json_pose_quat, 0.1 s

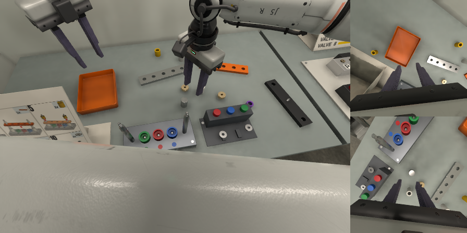R 469 -30 108, 0 0 -100, 71 71 0, 50. L 480 300 198, 0 0 -100, 82 -57 0, 52. Base. Head 5 62. Camera 134 6 505, 47 4 -88, 9 -100 0
{"right": {"position": [0.469, -0.030, 0.108], "rotation": [0.002, -0.382, -0.924, 0.000], "gripper": 0.050}, "left": {"position": [0.480, 0.300, 0.198], "rotation": [0.000, -0.887, -0.463, 0.002], "gripper": 0.052}, "base": [0.000, 0.000, 0.000], "head": [0.087, 1.083]}

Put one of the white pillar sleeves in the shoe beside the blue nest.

{"right": {"position": [0.507, -0.055, 0.091]}}
